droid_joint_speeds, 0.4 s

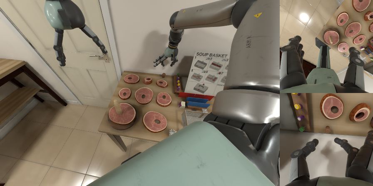R joints -46 137 22 77 -60 31 53, 597 -520 149, 9 -8 -99, 46 89 -3, 44, tips 0 -31 145, 23 102 129, 0 30 147, -23 101 131. L joints 148 -6 -126 68 -83 67 -122, 519 -1 395, 0 0 -100, 0 -100 0, 126, tips 0 76 145, 23 -74 147, 0 -74 147, -23 -74 147. Torso joints 708. Base. Camera 124 -37 570, 57 -29 -77, -45 -89 0

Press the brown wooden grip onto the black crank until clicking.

[-0.32, -0.06, 0.13, -0.01, 0.18, -0.22, 0.44, 0.65, 0.000, 0.000, 0.000, 0.000, 0.000, 0.000, 0.000, 0.000, 0.000, 0.000, 0.000, 0.000, 0.00, 0.00, 0.00, 0.00, 0.00, 0.00, 0.00, 0.00, 0.000, 0.000, 0.000, 0.000, 0.000, 0.000, 0.000, 0.000, 0.000, 0.000, 0.000, 0.000, 0.000, 0.000, 0.000, 0.000]
